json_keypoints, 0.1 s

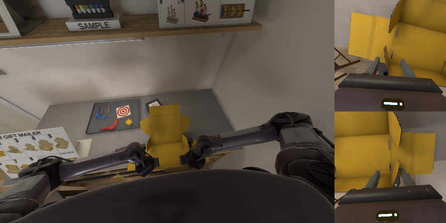R 268 -153 864, 23 0 -97, -1 -100 0, 60. L 273 68 864, 23 0 -97, 7 -100 2, 60. Base. Head -9 54. Camera 126 -12 1587, 57 -9 -81, -15 -99 0
{"right": {"points": [240.4, -152.7, 980.9, 268.6, -113.0, 864.2, 267.9, -192.6, 864.1]}, "left": {"points": [245.9, 67.9, 980.9, 276.3, 28.2, 864.7, 270.5, 107.8, 863.4]}, "base": [0.0, 0.0, 0.000], "head": [-0.150, 0.950]}

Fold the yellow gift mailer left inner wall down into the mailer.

{"left": {"points": [245.8, 68.0, 980.5, 276.4, 28.3, 864.4, 270.5, 107.9, 863.1]}}
